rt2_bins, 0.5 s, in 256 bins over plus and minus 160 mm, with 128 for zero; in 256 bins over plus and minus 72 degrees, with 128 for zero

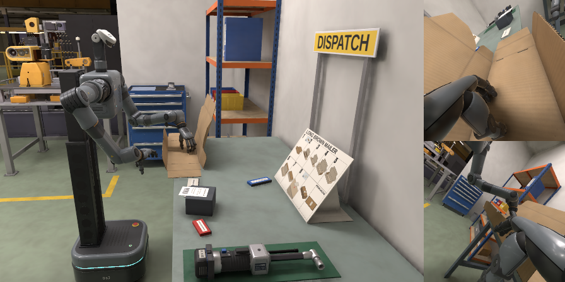R 298 -255 880, 17 44 -88, 32 82 47, 96, tips 17 -13 122, 29 104 124, 6 107 124, -18 107 121. L 515 -5 868, 0 0 -100, -58 82 0, 57, tips 15 -10 123, 27 -85 124, 6 -82 124, -16 -84 121. Base. Camera 497 -1813 1522, 10 94 -31, 100 -10 1

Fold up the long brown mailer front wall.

0 131 120 130 127 128 133 78 128 146 129 127 117 129 128 114 128 129 114 128 126 133 192 127 128 140 0 128 147 127 129 112 127 128 109 128 127 110 128 128 128 128
